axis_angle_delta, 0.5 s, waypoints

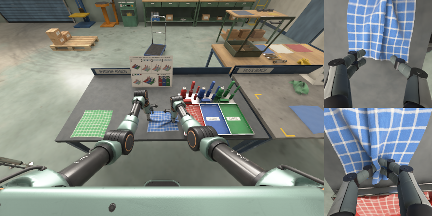R 593 -91 16, 0 1 -100, 100 -4 0, 0, tips 0 -8 144, 12 8 145, -12 9 145. L 600 87 63, 0 -18 -98, -100 1 0, 56, tips 0 37 145, 12 -36 147, -12 -36 146. Base. Head 0 52. Camera 130 0 775, 61 0 -79, 0 -100 0

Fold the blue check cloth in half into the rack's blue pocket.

right position: 0.1 0.0 2.2; rotation: 0.95 -0.25 0.16 1.4; thumb: 0.0 0.4 -0.1; index: 0.0 -0.5 -0.2; middle: 0.0 -0.5 -0.2
left position: 0.0 0.0 0.0; gripper: 5.6; thumb: 0.0 0.0 0.0; index: 0.0 0.0 0.0; middle: 0.0 0.0 0.0
base: 0.0 0.0 0.0
head: 0.0 0.1
